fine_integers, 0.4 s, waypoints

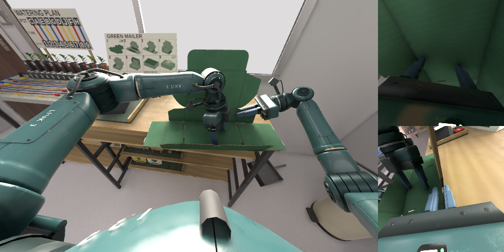R 552 -137 53, -6 92 -39, 99 2 -11, 15. L 449 -55 17, -9 -25 -96, 94 -33 0, 75. Base. Head 8 43. Camera 110 12 368, 73 10 -68, 14 -99 0
55236,-13696,5333,-15059,-14359,-8854,1496,44853,-5509,1685,24258,17146,-3242,7516,0,0,0,1408,7499

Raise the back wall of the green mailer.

55312,-13094,5911,-13774,-14782,-9904,1429,44938,-5517,738,24289,17190,-3252,7613,2,16,1,1385,7483
